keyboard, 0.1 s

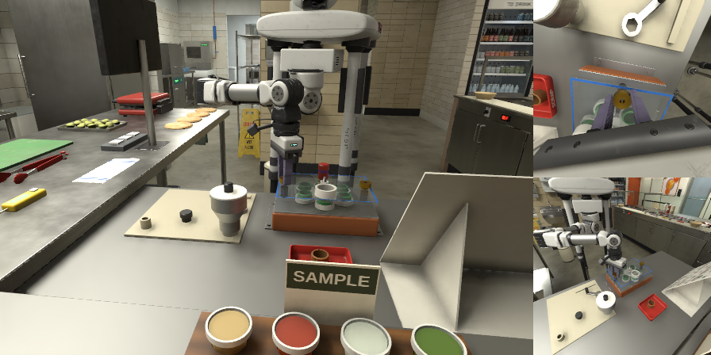R 51 312 817, 0 100 0, -30 0 95, 29. Base. Camera 418, 0 36 93, 100 -1 0

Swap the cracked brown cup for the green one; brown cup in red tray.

> e13 x10
